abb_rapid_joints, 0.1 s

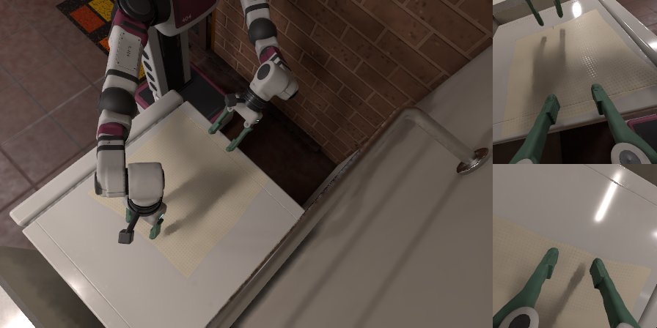R joints 68 62 38 -162 108 -136, 511 -559 898, 5 -31 -95, -98 -18 0, 55. L joints 80 -15 38 -130 79 -52, 482 -255 899, -2 -76 -65, -100 2 0, 55. Torso joints 552. Camera 695 -533 1669, -14 33 -93, 72 68 13
T_ROB_R: MoveAbsJ [67.7,62.2,37.6,-162.1,107.6,-136.1], vmax, fine, tool0;
T_ROB_R: g_MoveTo 55.1;
T_ROB_L: MoveAbsJ [80.0,-15.4,38.1,-130.4,79.4,-51.9], vmax, fine, tool0;
T_ROB_L: g_MoveTo 55.2;
Set_torso [552.4];

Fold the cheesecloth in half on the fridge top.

T_ROB_R: MoveAbsJ [68.9,62.2,37.0,-162.9,108.0,-136.5], vmax, fine, tool0;
T_ROB_L: MoveAbsJ [80.7,-15.1,38.4,-130.1,80.0,-51.2], vmax, fine, tool0;
Set_torso [542.7];
